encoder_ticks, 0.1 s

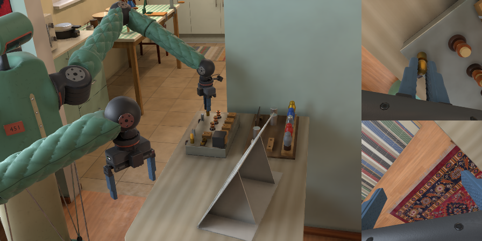R joints 89 17 -70 88 -92 110 -110, 797 68 330, 0 0 -100, 0 100 0, 110. L joints 60 133 -91 114 100 -60 -127, 176 863 87, -1 0 -100, 96 -28 -1, 13. Torso joints 581. Base. Camera 1647 -378 972, -73 53 -44, 62 78 -8
3060,2242,1254,3048,1002,3296,800,110,2725,3557,1012,3347,3186,1362,598,13,581,0,0,2048

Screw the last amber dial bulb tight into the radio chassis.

3061,2242,1255,3048,1002,3297,800,110,2749,3557,1005,3346,3178,1347,303,27,580,0,0,2048
